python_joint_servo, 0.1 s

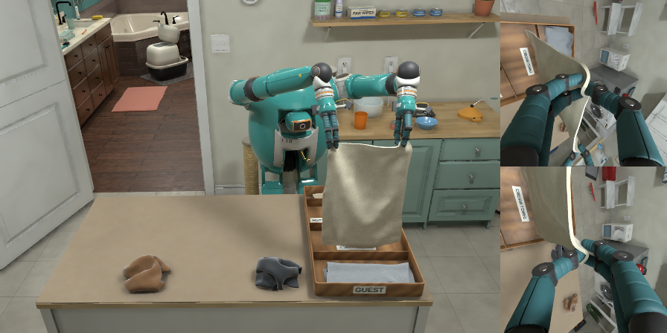R joints 123 25 -66 44 72 -83 52, 693 2 1232, 62 3 -78, 78 -12 62, 0, tips 0 -5 146, 12 5 148, -12 4 146. L joints 112 51 -59 49 -94 78 14, 724 222 1231, 59 -21 -78, 78 -10 62, 0, tips 0 8 143, 12 -8 145, -12 -6 144. Torso joints 464. Base. Camera 1960 -367 1878, -87 7 -48, 10 99 -3
right.servo_j([2.148, 0.437, -1.156, 0.766, 1.257, -1.443, 0.903])
right.gripper.move(0.000)
right.move_thumb(0.000, -0.005, 0.146)
right.move_index(0.012, 0.005, 0.148)
right.move_middle(-0.012, 0.004, 0.146)
left.servo_j([1.954, 0.898, -1.032, 0.859, -1.648, 1.358, 0.246])
left.gripper.move(0.000)
left.move_thumb(0.000, 0.008, 0.143)
left.move_index(0.012, -0.008, 0.145)
left.move_middle(-0.012, -0.006, 0.144)
torso.move(0.464)
base.move(0.000, 0.000, 0.000)

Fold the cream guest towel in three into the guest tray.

right.servo_j([2.136, 0.456, -1.204, 0.813, 1.272, -1.408, 0.937])
right.move_thumb(0.000, 0.021, 0.130)
right.move_index(0.012, -0.016, 0.136)
right.move_middle(-0.012, -0.014, 0.137)
left.servo_j([1.926, 0.906, -1.034, 0.892, -1.659, 1.324, 0.260])
left.move_thumb(0.000, -0.010, 0.133)
left.move_index(0.012, 0.007, 0.138)
left.move_middle(-0.012, 0.006, 0.138)
